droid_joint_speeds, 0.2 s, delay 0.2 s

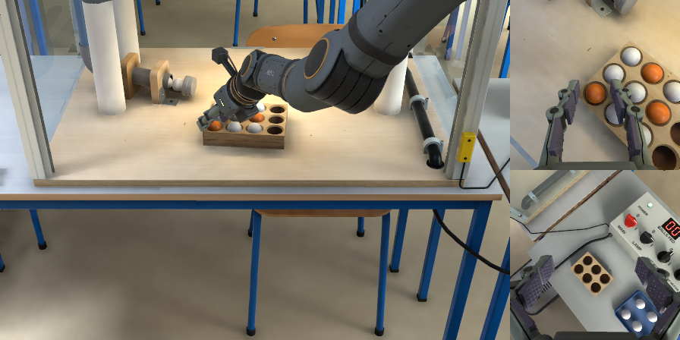R joints 6 28 103 54 -84 142, 521 -232 239, 32 46 -83, 75 -66 -7, 106. L joints 10 29 54 3 -31 -139, 538 566 55, 52 43 -74, 64 -77 0, 44. Torso joints 870. Camera -640 479 769, 81 0 -58, 0 -100 0

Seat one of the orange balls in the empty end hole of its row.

[0.01, -0.01, -0.01, -0.01, 0.00, 0.00, 0.00, 0.01, 0.00, -0.02, 0.01, 0.00, -0.01, 0.78, 0.000]
